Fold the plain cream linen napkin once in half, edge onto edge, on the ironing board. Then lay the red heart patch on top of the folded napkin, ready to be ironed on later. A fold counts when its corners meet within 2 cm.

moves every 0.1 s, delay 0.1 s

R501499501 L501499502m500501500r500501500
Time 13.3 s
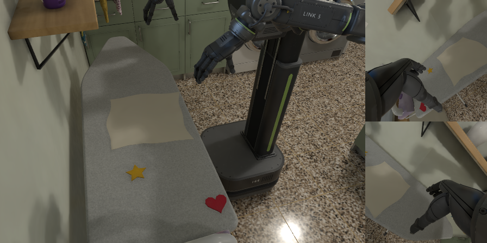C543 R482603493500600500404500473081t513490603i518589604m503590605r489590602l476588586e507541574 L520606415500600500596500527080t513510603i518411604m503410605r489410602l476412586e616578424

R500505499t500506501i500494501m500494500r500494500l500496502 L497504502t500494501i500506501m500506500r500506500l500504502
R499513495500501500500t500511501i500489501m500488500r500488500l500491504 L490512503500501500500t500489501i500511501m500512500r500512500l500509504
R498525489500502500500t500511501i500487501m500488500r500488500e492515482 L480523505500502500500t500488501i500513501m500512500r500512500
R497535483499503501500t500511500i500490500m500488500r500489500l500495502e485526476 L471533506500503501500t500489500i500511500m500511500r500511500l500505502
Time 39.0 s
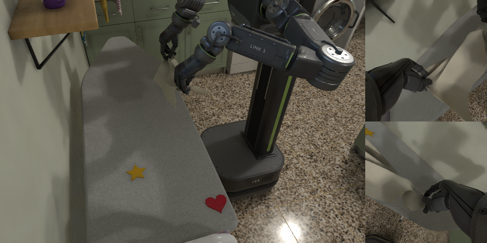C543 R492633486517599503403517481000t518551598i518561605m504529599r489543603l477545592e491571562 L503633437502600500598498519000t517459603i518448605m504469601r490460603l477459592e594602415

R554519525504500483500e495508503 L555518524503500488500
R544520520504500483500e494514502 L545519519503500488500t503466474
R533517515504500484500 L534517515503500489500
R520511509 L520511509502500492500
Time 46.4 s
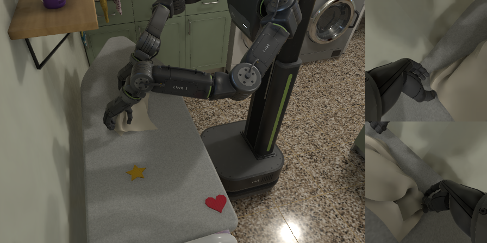C543 R448666476505600501402506481000t518551598i518561605m504529599r489543603l477545592e491608553 L449658425504600500600496508037t513486604i518436605m503436606r490436602l477434592e543625432

L519469487499492503500
L518476487499492502500
L513486491
L507493496500497501500
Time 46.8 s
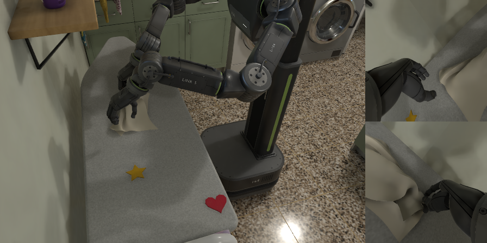C543 R448666476505600501402506481000t518551598i518561605m504529599r489543603l477545592e491608553 L454649420500600499598500517037t513486604i518436605m503436606r490436602l477434592e549622428

L503497500
hold
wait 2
Lt504498501i500497501
Lt524485499i501486500m500490502r500496501
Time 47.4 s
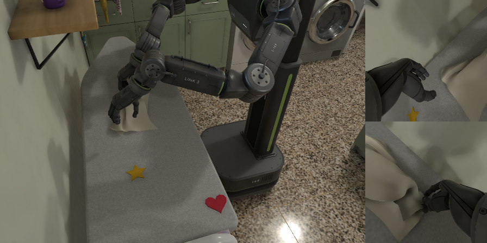C543 R448666476505600501402506481000t518551598i518561605m504529599r489543603l477545592e491608553 L455648420500600499598500519037t513486604i518436605m503436606r490436602l477434592e551622427

Lt541467488i503463492m500472502r499485501l498492499
Lt539452473i504456482m500448489r497459492l495484496
Lt515447463i503465481m500450480r497456486l491469485
Lt491456468m500471484r497467484l492471481
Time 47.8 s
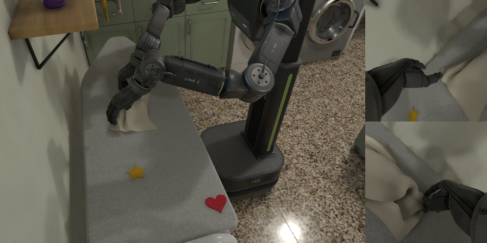C543 R448666476505600501402506481000t518551598i518561605m504529599r489543603l477545592e491608553 L455648420500600500598500519040t555456594i520401598m503405607r488416603l474426590e551622427

Lt489476482i501492493l496483487
Lt495493494i499500500m501500500l499495495
Lt499507506i495518514m500518511r500507505l500501501
Lt495519512i492546523m500557513r502537514l501516510
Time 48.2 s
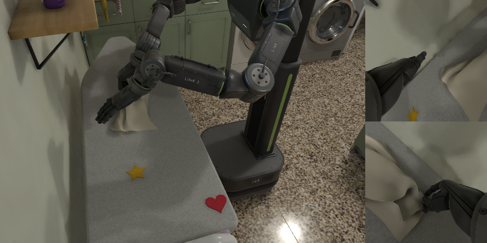C543 R448666476505600501402506481000t518551598i518561605m504529599r489543603l477545592e491608553 L455648420500600500598500519022t550414562i522383585m503376591r486383587l467398574e551622427

Lt485530511i494566516m501579485r505572498l508550510
Lt474536501i498557504m502562462r505569466l513564485
Lt476530496m503528464r503541459l511547468
Lt483519494i501513497m501506483
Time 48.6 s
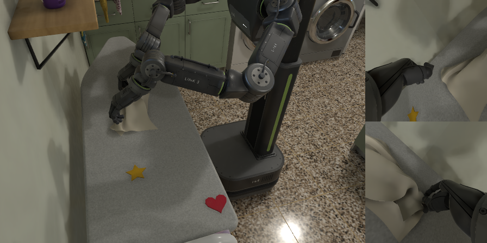C543 R448666476505600501402506481000t518551598i518561605m504529599r489543603l477545592e491608553 L455648420500600500598500519000t535443574i514448607m504458582r490456585l473450582e551622427

Lt493507496i500503499m500502494
Lt497502498i500501500m500500496r500500495l501501495
L498503501500499500500t498502499i500501500l500500496
L493511500500497500500r500499497
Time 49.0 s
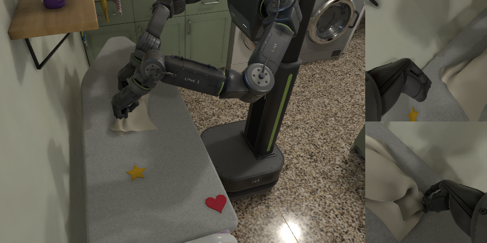C543 R448666476505600501402506481000t518551598i518561605m504529599r489543603l477545592e491608553 L455648420500600499598500519000t519461569i514459605m505464564r491467559l481468553e551622427

L488520499500496500500t499501499i500501500
L484526498500495500500
L485526498500495500500
L487522499500495500500
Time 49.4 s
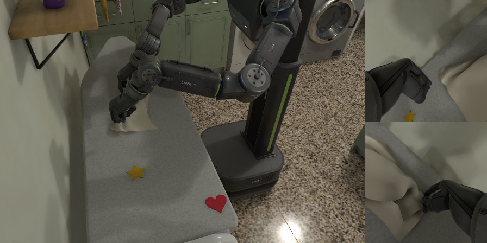C543 R448666476505600501402506481000t518551598i518561605m504529599r489543603l477545592e491608553 L452653419500600500597500523000t518463568i515460604m505463563r491466556l481468551e548624429

L492515500
hold
hold
L500500501
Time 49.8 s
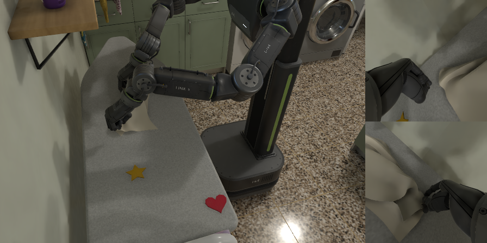C543 R448666476505600501402506481000t518551598i518561605m504529599r489543603l477545592e491608553 L448659419500600500596500527000t518463567i515460604m505463563r491466556l481468551e545625432

hold
hold
L501506502
L501514504
L500518506
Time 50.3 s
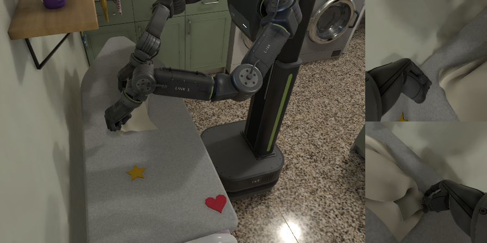C543 R448666476505600501402506481000t518551598i518561605m504529599r489543603l477545592e491608553 L448660419500600500596500527000t518463567i515461604m505463563r491466556l481468551e544626432

L499516507
L499513507
L499509506
L500505504
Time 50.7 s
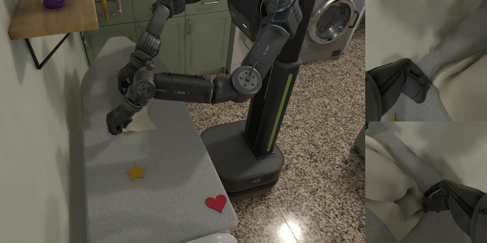C543 R448666476505600501402506481000t518551598i518561605m504529599r489543603l477545592e491608553 L448665420500600500596500527000t518463567i515461604m505463563r491466556l481468551e545628433

hold
hold
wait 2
L501500502499499500500
hold
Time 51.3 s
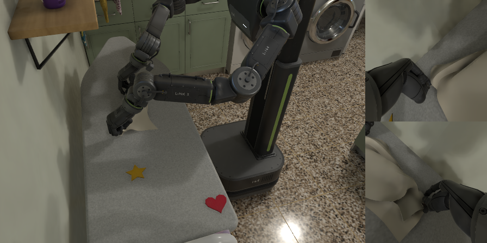C543 R448666476505600501402506481000t518551598i518561605m504529599r489543603l477545592e491608553 L447667421500600500596500527000t518463567i515461604m505463563r491466556l481468551e545629434

L502501501
L504501499
L508502496
L513501494
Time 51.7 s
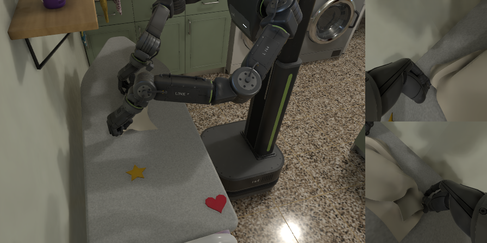C543 R448666476505600501402506481000t518551598i518561605m504529599r489543603l477545592e491608553 L448667421500600499596500528000t518463567i515461604m505463563r491466556l481468551e545629434

L519501492
L525501492
L529501494
L533501497i500499500
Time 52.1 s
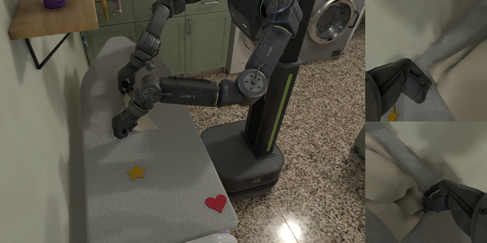C543 R448666476505600501402506481000t518551598i518561605m504529599r489543603l477545592e491608552 L453668418500600499596501528000t518463567i515460604m505463563r491466556l481468551e550630431

L536501501
L537501505i500498501
L536501508
L534501510i499498501
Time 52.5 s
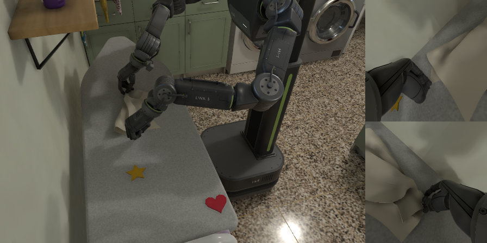C543 R448666476505600501402506481000t518551598i518561605m504529599r489543603l477545592e491608552 L463668417499600499596501528000t518463567i515460604m505463563r491466556l481468551e561630426

L531502510501500499500
L527502509i500502499
L522502507i501504499
L516502506i501506498
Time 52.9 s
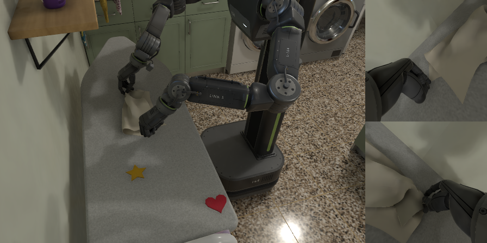C543 R448666476505600501402506481000t518551598i518561605m504529599r489543603l477545592e491608552 L473667420499600499596501528000t518463567i514455606m505463563r491466556l481468551e571628422

L510502504
Li501506498
hold
hold
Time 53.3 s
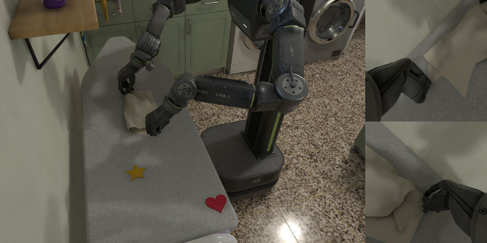C543 R448666476505600501402506481000t518551598i518561605m504529599r489543603l477545592e491608552 L477668421500600500596501528000t518463567i514460605m505463563r491466556l481468551e575627421

hold
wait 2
R501499501499500500500t499514489i499478493m500504502r500503500l499503500 Li500501500
Rt496492501i499489497m499518505r500508500l498511501
R500498501t494470507i499500500m499527506r500518500l499515500 Li499500500
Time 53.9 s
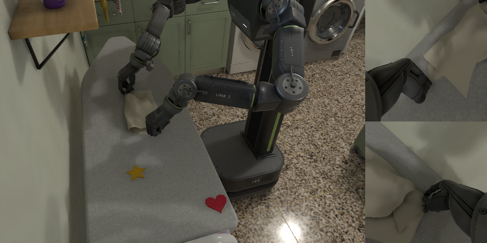C543 R448665476505600501402506481000t518551598i518561605m504531600r489545602l477547592e491608553 L477668421500600500596500528000t518463567i515461604m505463563r491466556l481468551e575627421

R500497501t494464507i499503500m499528505r500514500l501515500
R500497502t494463505i500505500m499525503r500509500l501510499
R501496502t496476500m499522501r500506500l501506499 Li500499500
R500494503t499494500m499520502
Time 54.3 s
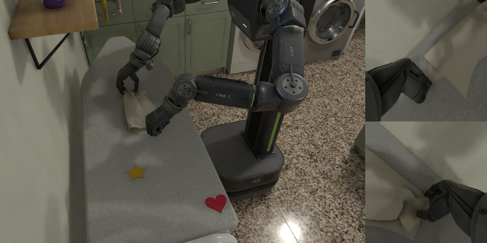C543 R448665476505600501402505481036t512514605i518567605m503556603r489561603l477564592e491608553 L477668421500600500596500528000t518463567i515461604m505463563r491466556l481468551e575627421

R500491503t501504500i499496500m500517502
R501487503t501507500i499497500m500507501r500499500l500499500 Li500499500
R502480505500499501500t502523495i499489498m501491499r500497500l500498500
R505472507499497502500t500502500i500498500m501498500r500500499l500501500
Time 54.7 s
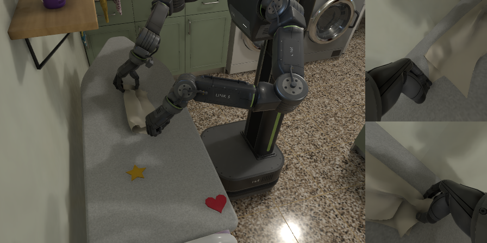C543 R448662476505600501402505481041t512515604i517565605m503572605r489563603l477565592e490606554 L477668421500600500596500528000t517463567i515462604m505463563r491466556l481468551e575627421

R510468510499496503500t500496501m500496501l500501500
R516467514499495503500m500497501r500502500 Li499498501
R521473514499495503500
R523481513500495502500e491480518 Li499496501e498501501
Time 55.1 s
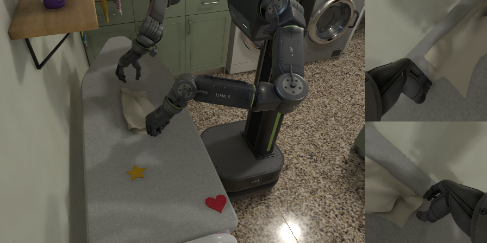C543 R451652479502600500403502477035t513516604i517563605m503565605r489564602l477565592e487601559 L477668421500600500596500528000t517463567i515462604m505463563r491466556l481468551e575627421

R518490509e496483511 Li499496501
Re499488504
R504498503500499500500
R502499502 Li499495501
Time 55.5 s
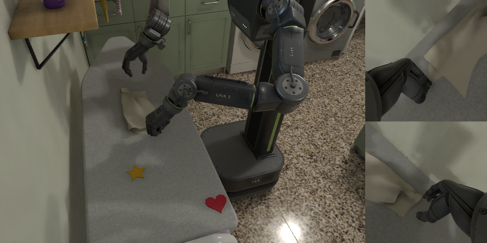C543 R456649482500600500404500473035t512515604i517563605m503564605r489564602l477565592e485595564 L478668421500600500596500528000t517463567i515462604m505463563r491466556l481468551e575628421

hold
L501500501
hold
Li498494502
hold
R500500500 Li498494502
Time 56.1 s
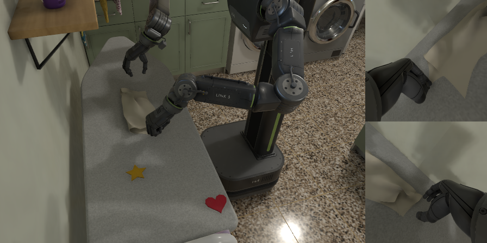C543 R457649482500600499404500473035t512515604i517563605m503564605r489564602l477565592e484595565 L478668421500600500596500528000t517463567i515461604m505463563r491466556l481468551e575628421

hold
hold
hold
R501503499t500503500i500497500m500497500r500497500l500497500 L500495501i499494501
